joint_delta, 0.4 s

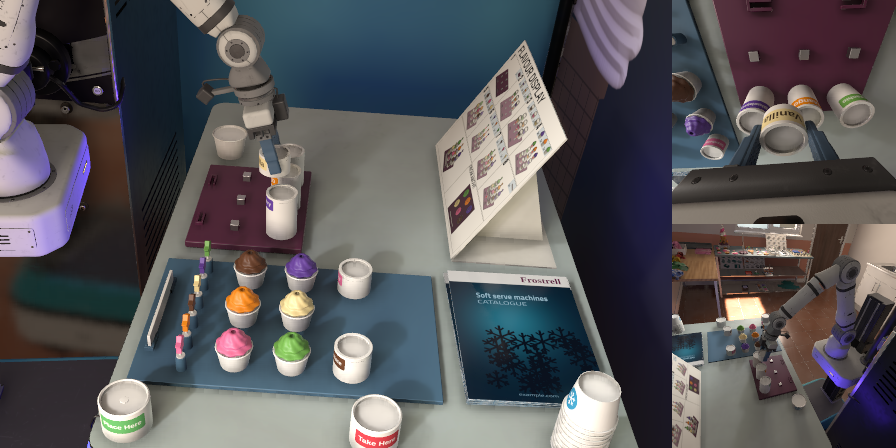R joints 8 16 120 2 29 -5, 546 -66 143, 26 -2 -97, 8 100 0, 55. Torso joints 501. Camera 495 -1275 853, 11 81 -57, 99 -10 6

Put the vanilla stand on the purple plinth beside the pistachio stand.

R370481575416451723490
